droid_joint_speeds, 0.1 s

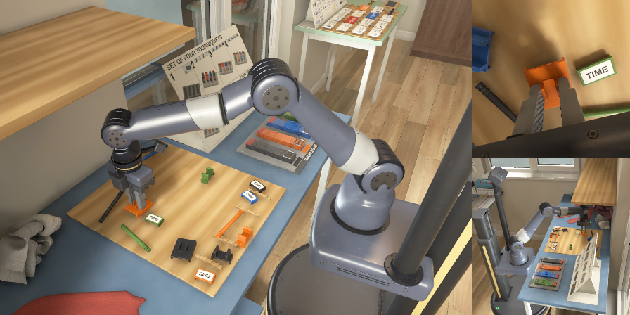R joints -27 55 45 0 80 -51, 603 272 45, 0 0 -100, -98 21 0, 19. Torso joints 325. Base. Camera 138 769 698, 28 -73 -63, -93 -37 0

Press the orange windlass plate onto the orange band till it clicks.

[0.14, -0.48, 0.55, 0.00, -0.07, 0.15, 1.00, -0.001, 0.000, 0.000, 0.00]
